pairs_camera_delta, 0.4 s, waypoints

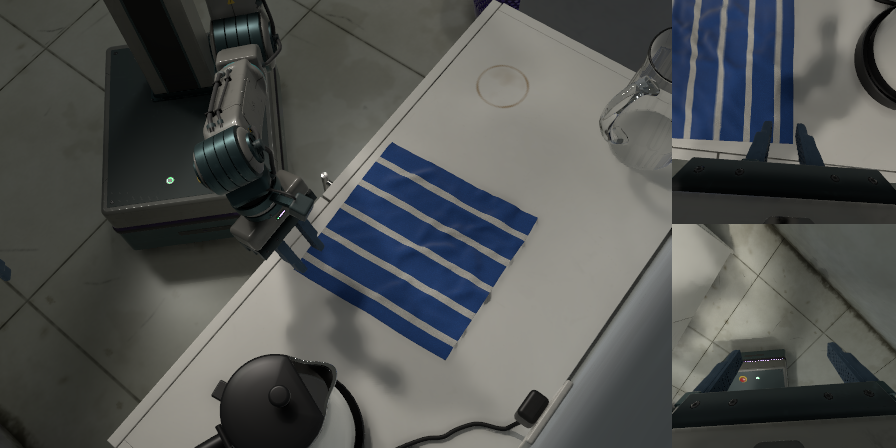R -600 88 1224, 9 41 91, -99 13 4, 110. L -42 42 1067, 43 58 69, -60 76 -26, 30. Camera 1839, -9 -41 -91

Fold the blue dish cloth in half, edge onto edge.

R: position x=+0 y=+0 z=+0 rotation rx=-0.1 ry=+0.0 rz=+0.0 | L: position x=-12 y=+18 z=+42 rotation rx=-0.2 ry=-0.5 rz=-0.3
